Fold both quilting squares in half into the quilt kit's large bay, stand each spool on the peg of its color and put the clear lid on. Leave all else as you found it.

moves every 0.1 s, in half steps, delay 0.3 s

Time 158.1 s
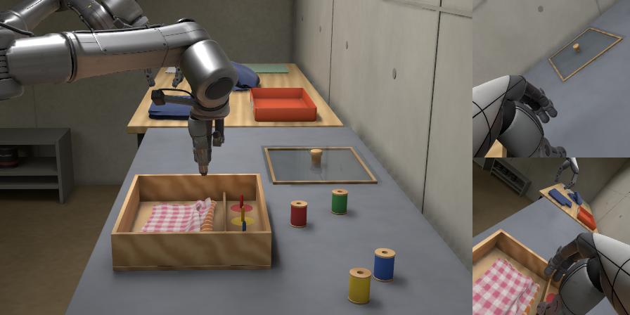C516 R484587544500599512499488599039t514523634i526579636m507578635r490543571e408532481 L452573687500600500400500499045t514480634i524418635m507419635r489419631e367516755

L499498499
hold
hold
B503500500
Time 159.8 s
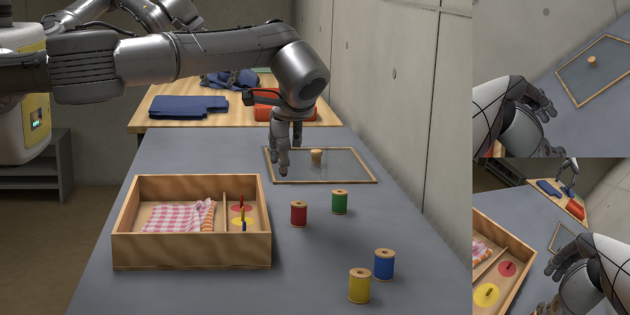C516 R524587543499599512499488599039t514523634i526579636m507578635r490543571e447532479 L492573685500600500400500498045t514480634i524418635m507419635r489419631e407516753

hold
hold
hold
hold
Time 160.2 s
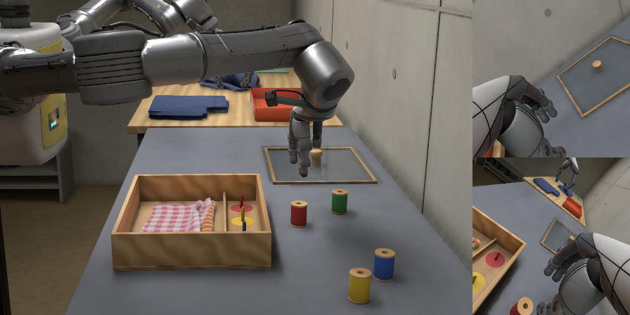C516 R531587542500599512499488599039t514523634i526579636m507578635r490543571e454532478 L498573685500600500400500498045t514480634i524418635m507419635r489419631e413516753

hold
hold
hold
hold
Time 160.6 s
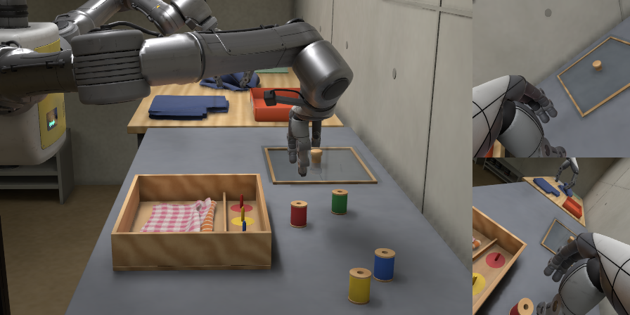C516 R531587542500599512499488599039t514523634i526579636m507578635r490543571e454532479 L499573685500600500400500498045t514480634i524418635m507419635r489419631e414516753

hold
R500532500
R501562501
R501574501
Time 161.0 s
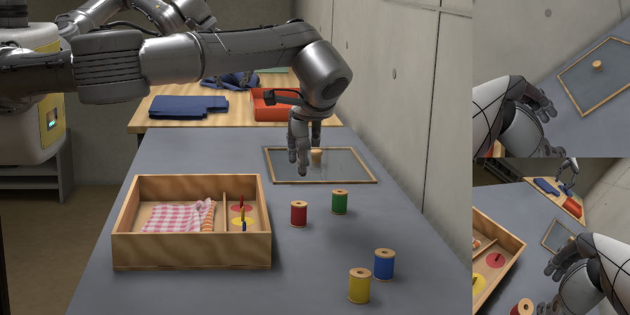C516 R530586542500599512499488599039t514523634i526579636m507578635r490543571e454532479 L498573685500600500400500498045t514480634i524418635m507419635r489419631e413516753

R500568500e511530506
R497558500
R497546500
R497526500
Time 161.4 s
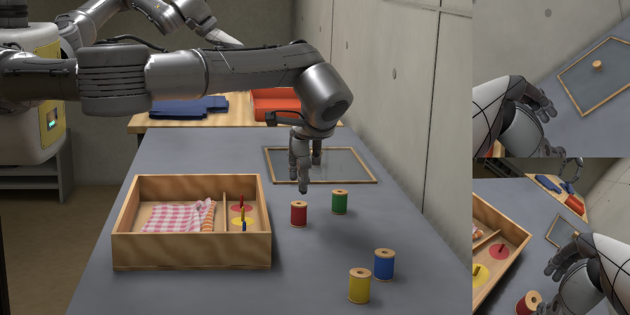C516 R531597543499599512499488599039t514523634i526579636m507578635r490543571e456538479 L498573685500600500400500498045t514480634i524418635m507419635r489419631e413516753

hold
hold
Rt500502500i500498500m499498500
Rt501505500i500494500m499495500
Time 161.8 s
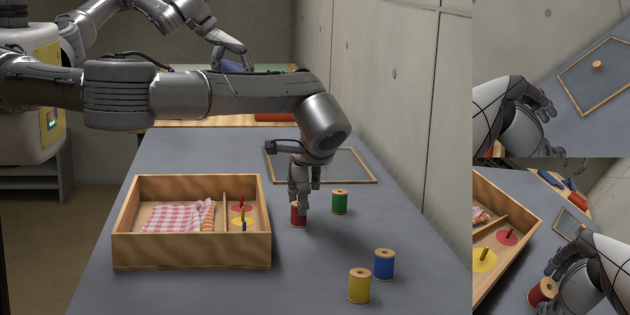C516 R531608542499599512499488599039t514523634i526579636m507578635r490543571e457542479 L498573685500600500400500498045t514480634i524418635m507419635r489419631e413516753

hold
Rt501504500i500494500m500495500
Rt501504500i500494500m500495500
Ri500494500m500495500
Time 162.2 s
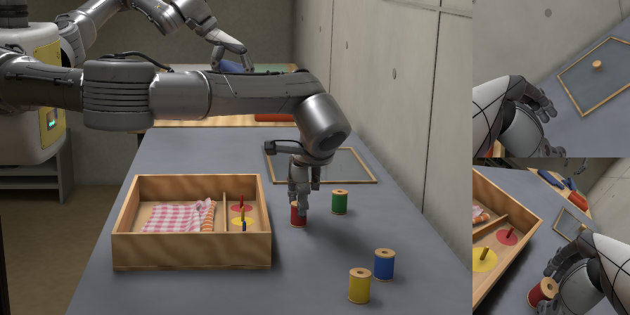C516 R531608543500599512499488599033t515526634i526575636m506575635r490543571e457542479 L498573685500600500400500498045t514480634i524418635m507419635r489419631e413516753

Rt500499500i500499500m500495500
Rt500503499i499497499m500499499
Rt501510498i499495499m500498499r500500498
Rt501514497i499494498m500498498r500500497
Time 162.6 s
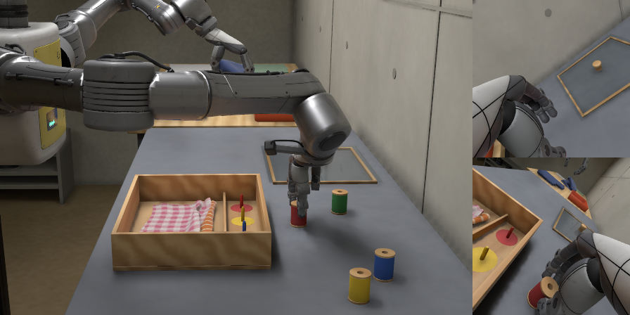C516 R531608543500599512499488599026t515527635i526570636m506570636r490543571e457542479 L498573685500600500400500498045t514480634i524418635m507419635r489419631e413516753

Rt501512498m500497499r500500497
Rt501511498i499493498m500496499r500500497
Rt501511498r500500497
Rt501511497r500500497
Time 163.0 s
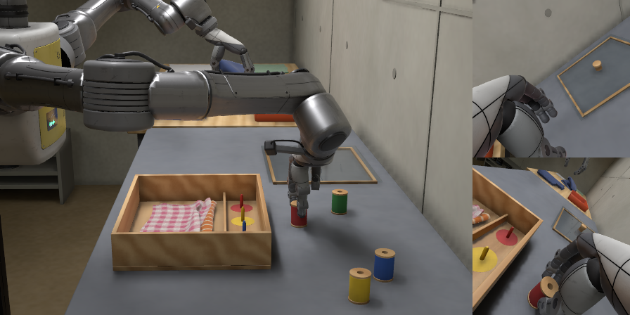C516 R531608542500599512499488599024t515529634i526570636m506569635r490543569e457542479 L498573685500600500400500498045t514480634i524418635m507419635r489419631e413516753

Rt501512497m500495498r500500497
Rt501512497r500501497
Rt501512497i499492498r500501497
Rt501512497r500501497
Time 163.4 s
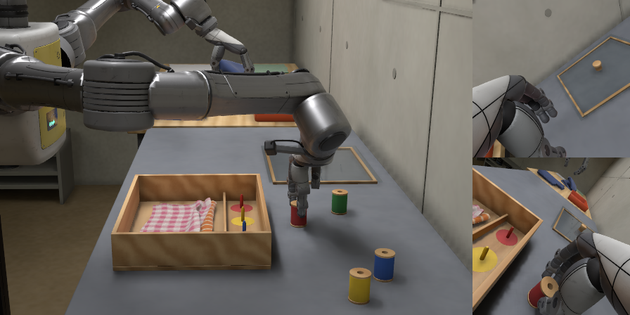C516 R531608543500599512499488599024t515529634i526570636m507569635r490544565e457542479 L498573685500600500400500498045t514480634i524418635m507419635r489419631e413516753

R499498499t501512497
Rt501512497r499501498
Rt501512497r499502499
Rt501512497
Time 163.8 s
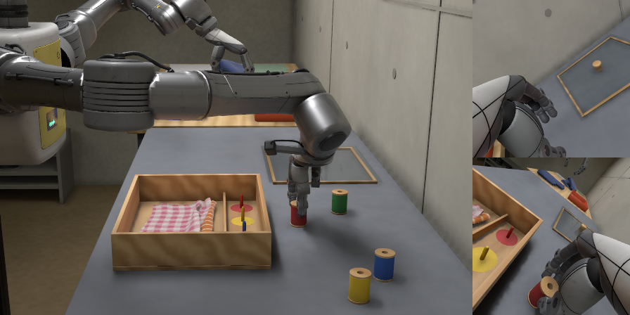C516 R531608542500599512499488599024t515529634i527569636m507569635r490545562e457542479 L498573685500600500400500498045t514480634i524418635m507419635r489419631e413516753

Rt501512497
R497478500t501512497
R494442503t501512497
R490416504t501512497e493462498
R487412507t501512497m500496499e492456500
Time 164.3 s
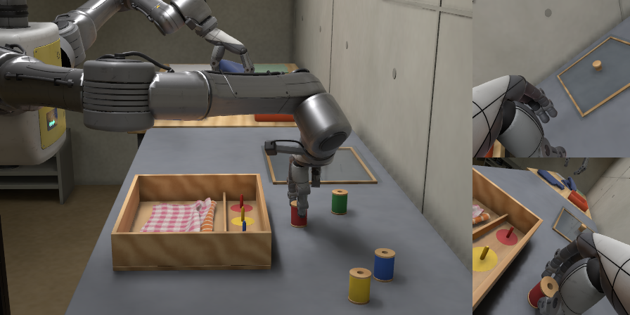C516 R531608542499599512499488599024t515529634i527569636m507569635r489547560e457542479 L498573685500600500400500498045t514480634i524418635m507419635r489419631e413516753

R473430515t501512497
R454456530t501512497i498492498
R434480541t501513497m500495498
R420494549t501515496i498491497
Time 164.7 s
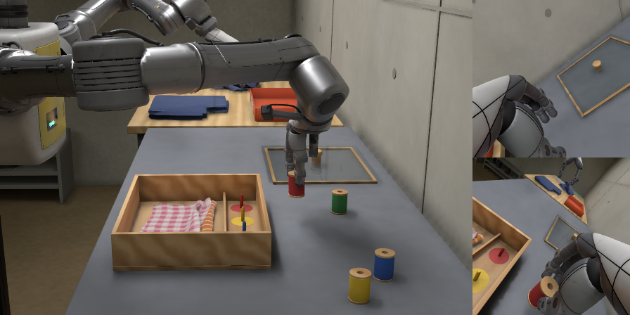C516 R529591544500599512499488599024t515529634i527569636m507569635r489547560e454534478 L498573685500600500400500498045t514480634i524418635m507419635r489419631e413516753

R414500555t501515496m500494497e472482483
R413502556t501515496m500494498e476480487
R433504543t501515496e483486491
R467502521t501515496i498491498m500495498e494496497
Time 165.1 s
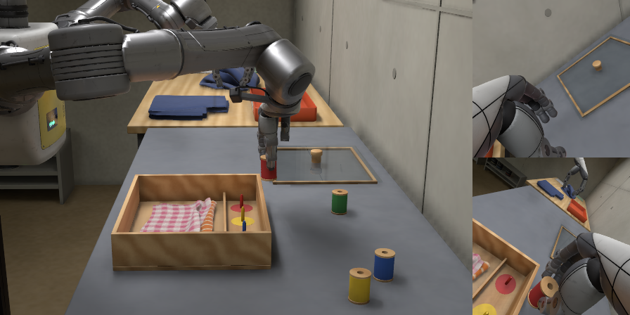C516 R514587553500599512499488599024t515529634i526569636m507569635r489547560e448530474 L498573685500600500400500498045t514480634i524418635m507419635r489419631e413516753

R491500503t501515496e504506501
Rt501515496e504506501
Rt501515496
R500516500t501515496
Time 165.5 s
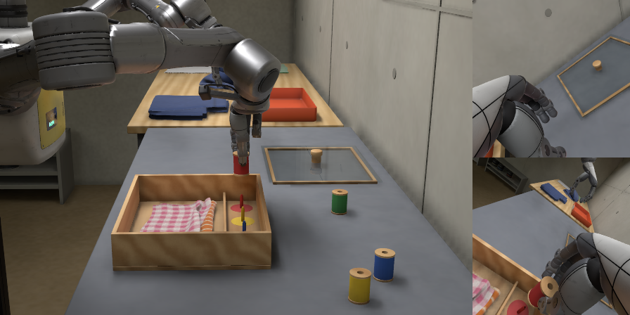C516 R503588561500599512499488599024t515529634i526569636m507569635r489547560e444526472 L498573685500600500400500498045t514480634i524418635m507419635r489419631e414516753

R500548500499500504500t501515496
R500562500t501515496
R501552499t501515496
R499540499500500500500t501515496e511512506
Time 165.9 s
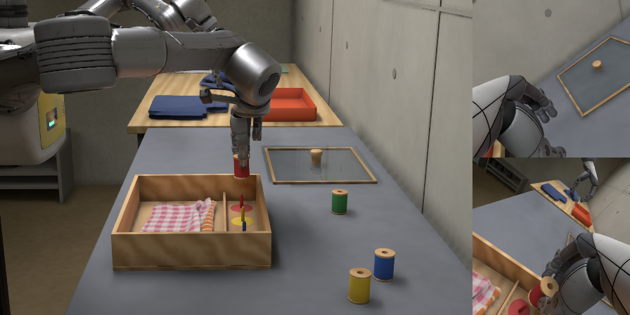C516 R503591561499599512499488599024t515529634i526569636m507569635r489547560e444527471 L498573685500600500400500498045t514480634i524418635m507419635r489419631e414516753

R497538500t501515496e511514506
R497530500t501515496
R497516500t501515496
Rt501515496m500496499
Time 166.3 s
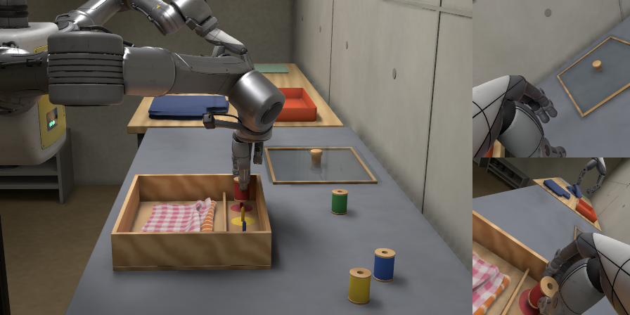C516 R504602560497599512499488599024t515529634i526569636m507569635r489547560e447532472 L498573685500600500400500498045t514480634i524418635m507419635r489419631e414516753

Rt501515496
Rt501515496
R497500500t501508498i499495499m500498499
R497500497t500501500i500500501m500500499
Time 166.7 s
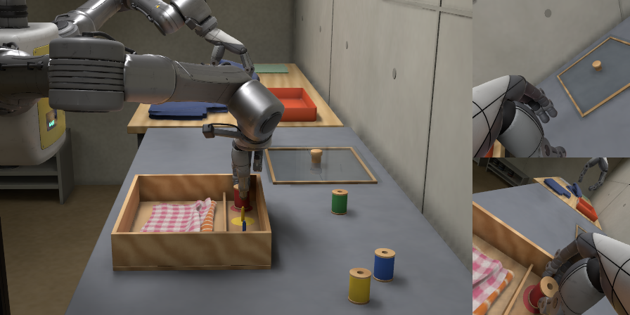C516 R504605560497599512499488599023t515529634i526569636m507568635r489547560e447534472 L498573685500600500400500498045t514480634i524418635m507419635r489419631e414516753

Rt500499500i500501500
R499500499m500501500
Rt500499500i500500499
Rt500499500i500501500m500502501
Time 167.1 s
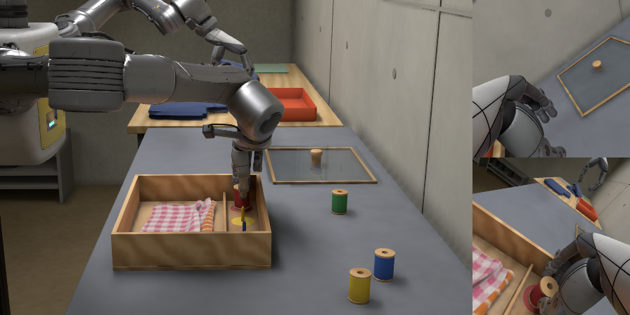C516 R504605560497599512499488599025t515528634i526570637m507569635r489547560e447534472 L498573685500600500400500498045t514480634i524418635m507419635r489419631e414516753

Rt499496499i500504499m500505500
Rt500497500m500506500
Rm500506500
Rt500501500i500501500m500506500
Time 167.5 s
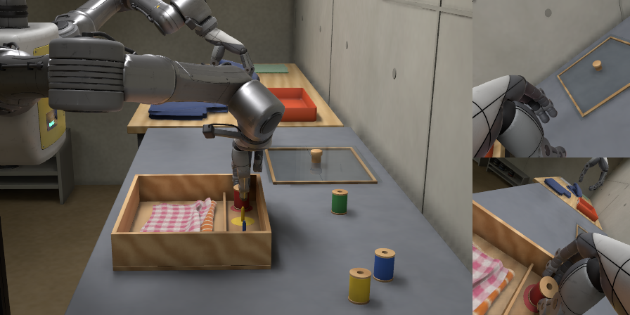C516 R504605560497599512499488599028t515527634i526572636m507569635r489547560e447534472 L498573685500600500400500498045t514480634i524418635m507419635r489419631e414516753

R499480501m500506501
R500448503m500507502
R514436503497500500500t500498500i499504500m500509501r500498505
R534450501497500500500m500503500r500499506
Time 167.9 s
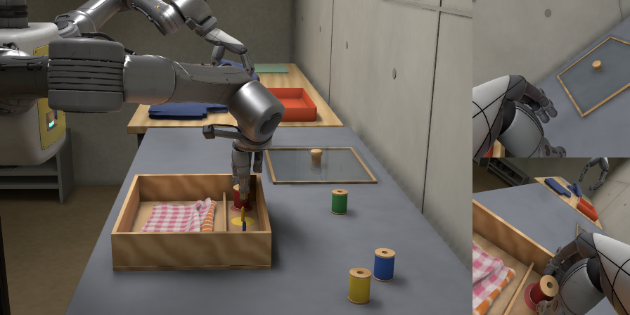C516 R504605559497599512499488599033t514524634i526575635m507572634r489547560e447534472 L498573685500600500400500498045t514480634i524418635m507419635r489419631e414516753

R561470500497500500500i500503500m501500500r500499506e539494532
R583486500496500499500m500498500r501499505e554502545
R593496502494500497500i500499500r501498505e563514553
R595500500493500498500e563518559
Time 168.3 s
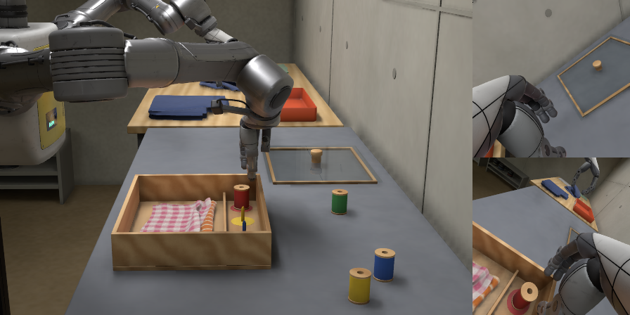C516 R509594560497599511499489599040t514523634i526579635m507580635r489545565e448531473 L498573685500600500400500498045t514480634i524418635m507419635r489419631e413516753

R596498499494500497500e562516565
R595496500493500496500
R595498500493500496500
R598500500493500496500
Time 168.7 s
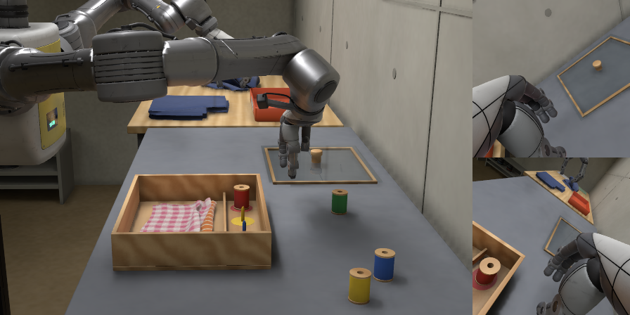C516 R530594560497600507498493600039t514523634i526578635m507579635r490543571e460533484 L498573685500600500400500498045t514480634i524418635m507419635r489419631e414516753

R575500500
R533500499
R506498497497502497500
R497496497
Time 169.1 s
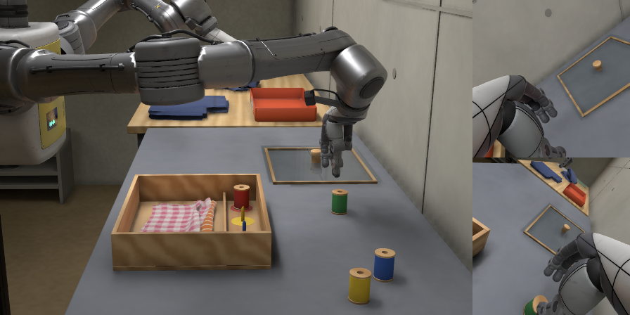C516 R551593560499600503498497600039t514523634i526578635m507579635r490543571e473537501 L498573685500600500400500498045t514480634i524418635m507419635r489419631e413516753

hold
R499518499e504508507
R499550499e508524509
R499566499e508536509
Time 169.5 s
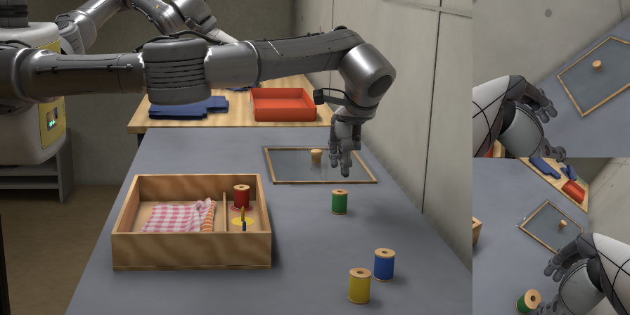C516 R553593560500600502499498600039t514523634i526578635m507579635r490543571e476537505 L498573685500600500400500498045t514480634i524418635m507419635r489419631e413516753

R497562497e508532509
R496542499e507524507
hold
R497502500
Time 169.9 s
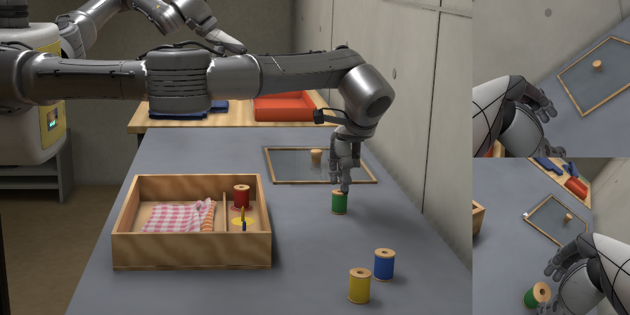C516 R554604559500600502499498600039t514523634i526578635m507579635r490543571e476541505 L498573685500600500400500498045t514480634i524418635m507419635r489419631e413516753

hold
Rt500503500i500497500m500497500
Rt501505500i500495500m500496500
Rm500496500
Rt501504500i500495500m500496500
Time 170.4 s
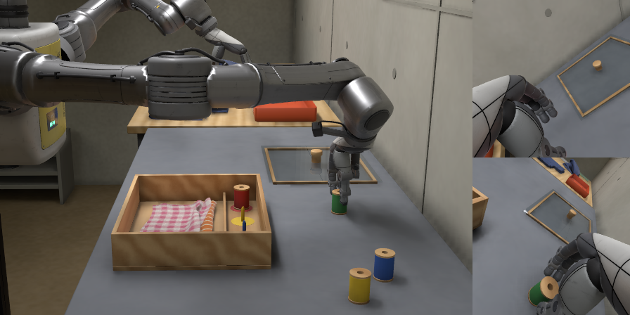C516 R553608559500600502499498600039t514523634i526578635m507579635r490543571e476544505 L498573685500600500400500498045t514480634i524418635m507419635r489419631e413516753

Rt501503500i500495500m500496500
Rt501503500i500495500m500496500
Rt500499500i500501500m500496500
Ri500501500m500496500
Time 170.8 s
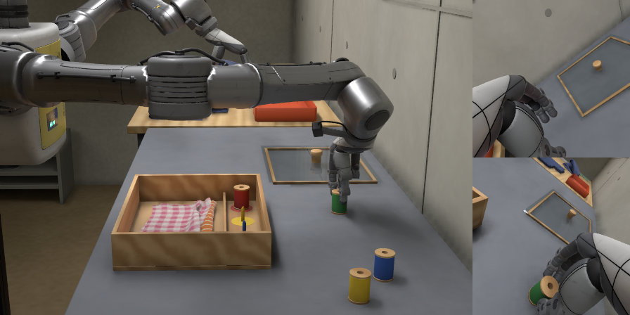C516 R554608559500600502499498600029t515528634i526573635m507574635r490543571e476544505 L498573685500600500400500498045t514480634i524418635m507419635r489419631e413516753

Rm500495500
Rt501506499i499496499m500499499
Rt501510498i499494499m500499499r500500497
Rt501508499m500500499
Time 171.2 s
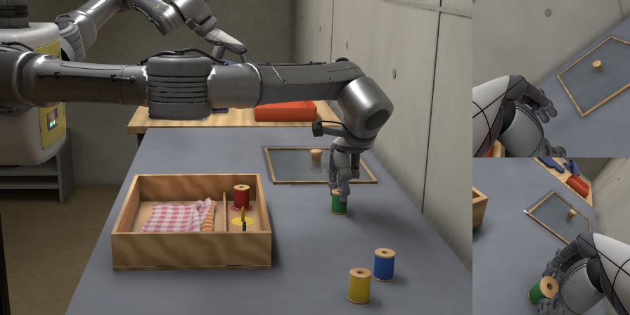C516 R554608559500600502499498600027t515527634i526572636m507569635r490543571e476544505 L498573685500600500400500498045t514480634i524418635m507419635r489419631e413516753

Rt500508499m500498499r500500497
Rt500508498i499494498m500497498r500500497
Rt500509498m500497499r500500497
Rt501510498i499493498m500496499r500500497
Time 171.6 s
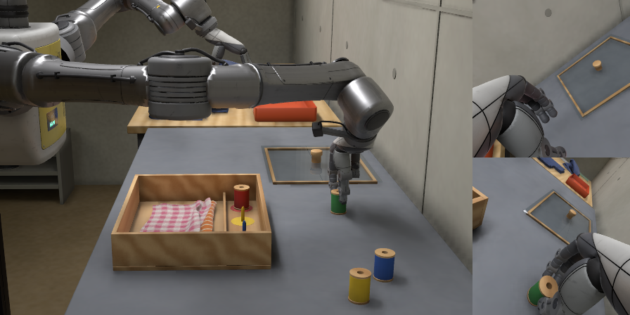C516 R554608559500600502499498600024t515529634i525570636m507569635r490543569e476544505 L498573685500600500400500498045t514480634i524418635m507419635r489419631e413516753

Rt500511498r500501497
R493478493t500510498r500501497
R483444483t500510498r500501497
R472422474t500510498
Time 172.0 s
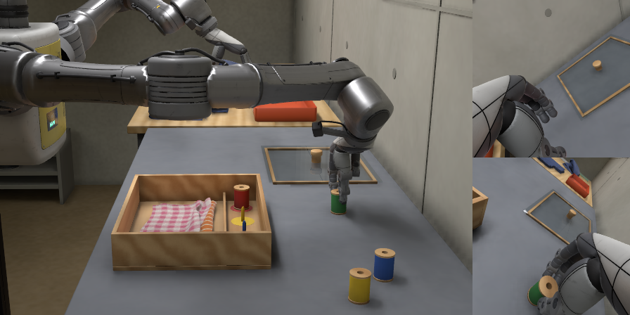C516 R554608559500600502499498600024t515529634i525570635m507568634r490543565e476544505 L498573685500600500400500498045t514480634i524418635m507419635r489419631e413516753

R467422468t500511497r499501498
R463434461t500513497i499492499m500496499r499502499e474462464
R456452451t501514496i499492498m500495498
R447468442t500514496i499491497
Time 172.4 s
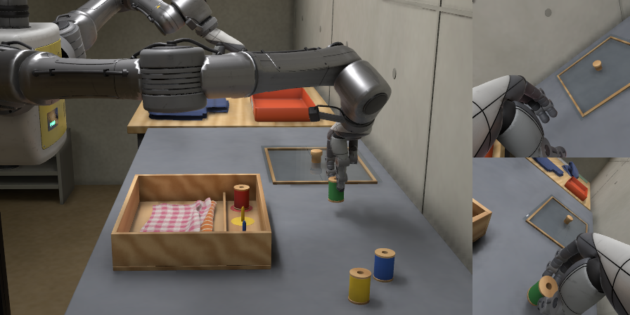C516 R551598556500600502499498600024t515529634i525570635m507568635r490545561e473539500 L498573685500600500400500498045t514480634i524418635m507419635r489419631e413516753

R438484432t500514496i499491497
R431494428t500514496m499495498
R428500425t500515496e437488441
R429502424t500514497
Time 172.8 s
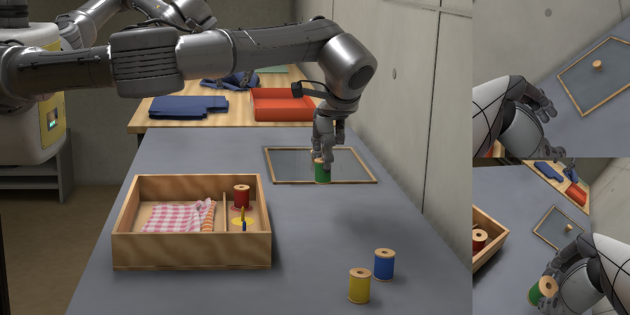C516 R542587546501600501499499600023t515529634i526570636m507568635r489546560e464532489 L498573685500600500400500498045t514480634i524418635m507419635r489419631e413516753

R429502424t500514497
R428502425t500514497
R429502424t500515496m500496499
R429502424t500515496
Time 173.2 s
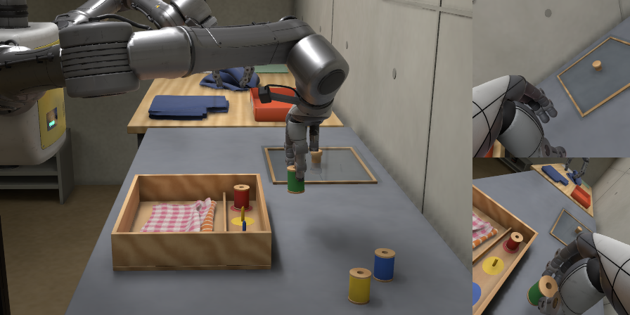C516 R527587530501600502499498600023t515530634i526570635m506567634r489547560e449529475 L498573685500600500400500498045t514480634i524418635m507419635r489419631e413516753

R428502425t500515496
R444502442t500514496
R474500473t500514496
Rt500514496
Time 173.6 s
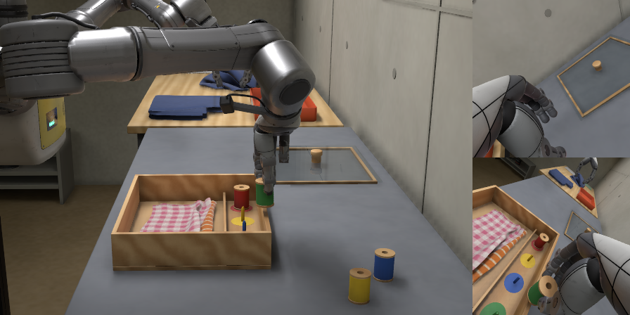C516 R511588514501600502499498600023t515530634i526570635m506567635r489547560e432528464 L498573685500600500400500498045t514480634i524418635m507419635r489419631e413516753

Rt500514496
Rt500514496
R497516500t500514496e513500504
R500546503500500503500t500514496
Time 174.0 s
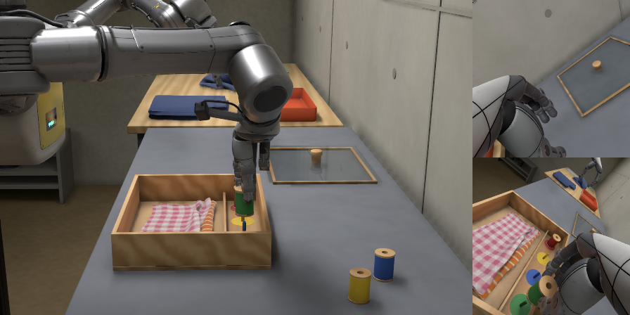C516 R504588506501600502499498600023t515530634i526570635m506567635r489547560e425527461 L498573685500600500400500498045t514480634i524418635m507419635r489419631e414516753

R501560504t500514496
R501552501t500514496
R500540500t500514496
R497538500t500514497
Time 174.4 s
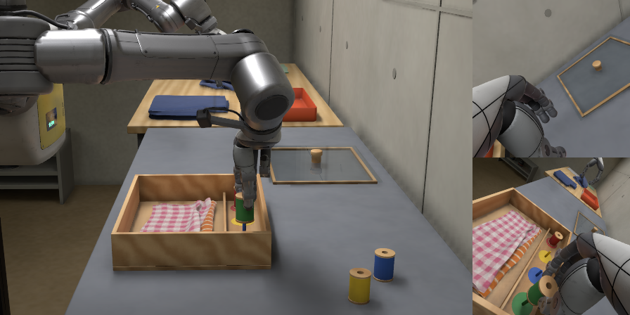C516 R505593507499600502499498600023t515530634i526570635m506567635r489547560e426527462 L498573685500600500400500498045t514480634i524418635m507419635r489419631e414516753

R496532501t499514497
R497516503t499514497
Rt499514496
Rt499514496
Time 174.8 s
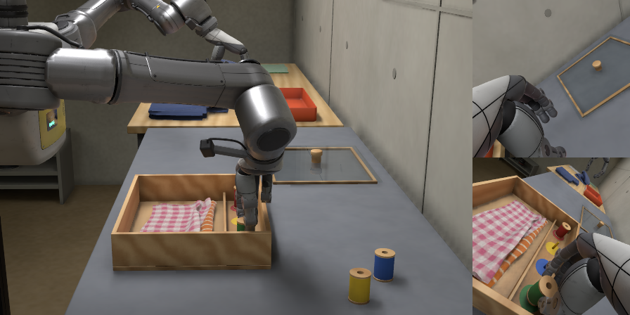C516 R505603507499600502499498600023t515530634i526570635m506567635r489547560e428531462 L498573685500600500400500498045t514480634i524418635m507419635r489419631e414516753

Rt499514496
Rt500507498i499495499m500498499
Rt500500501i500499500m500499500
Rt500499500i500501500m500501500
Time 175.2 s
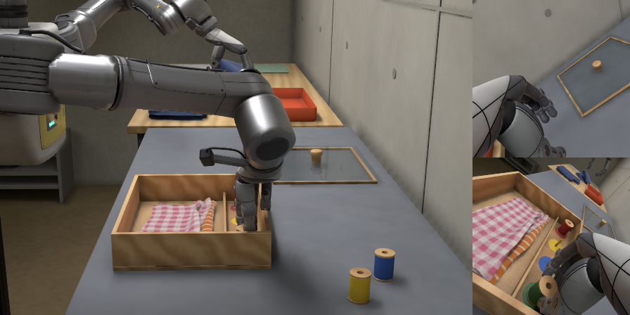C516 R505606507499600502499498600023t515530634i526570635m506567635r489547560e429532462 L498573685500600500400500498045t514480634i524418635m507419635r489419631e414516753

Rm500501500
Rt500500499i500501500m500502500
Rt500499500i500501500
Rt499496500i500505500m500504500
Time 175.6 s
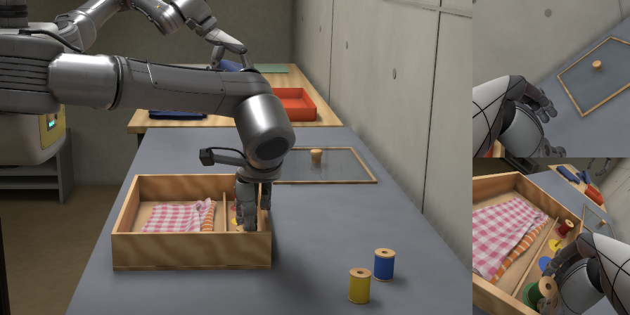C516 R505606507499600502499498600025t515527635i526570636m506568635r489547560e429532462 L498573685500600500400500498045t514480634i524418635m507419635r489419631e414516753

Rt499495500
Rt499495500i500503500
R499498499t499495500
R500480497t499495500
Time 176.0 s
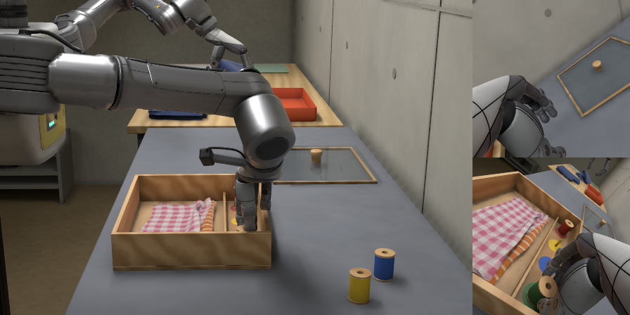C516 R505606507499600502499498600028t515527634i526573636m506570635r489547560e429532462 L498573685500600500400500498045t514480634i524418635m507419635r489419631e414516753

R500446497t499494500
R509434494501506499500t499494500i500502500m500505500r500499503
R524448491501516499500t500501500r501497507e508486506
R541472485500524500500i499502500r501497507e517492509
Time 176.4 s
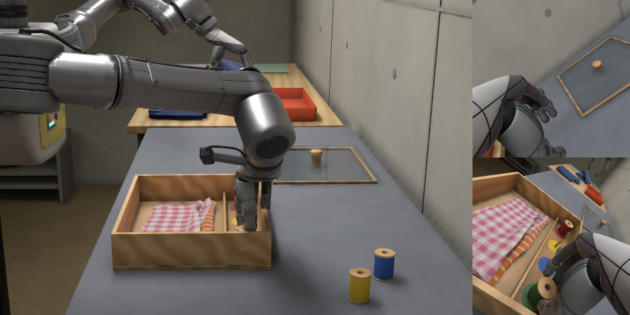C516 R505604507499600502499498600034t514524634i526576636m506573635r489547560e428532462 L498573685500600500400500498045t514480634i524418635m507419635r489419631e414516753

R556488480501530499500r500499506e524500510
R561498477501534499500r500500504
R563498476501536499500r500500503
R563498476500538497500
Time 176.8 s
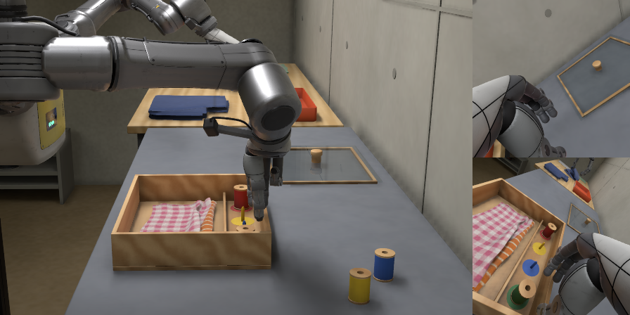C516 R511594505499600502509498600040t514522634i526578636m506577635r489544567e429529462 L498573685500600500400500498045t514480634i524418635m507419635r489419631e414516753

R561498477500536497500
R561498477500536497500
R563500476500536497500
R563498476501536496500e529504516
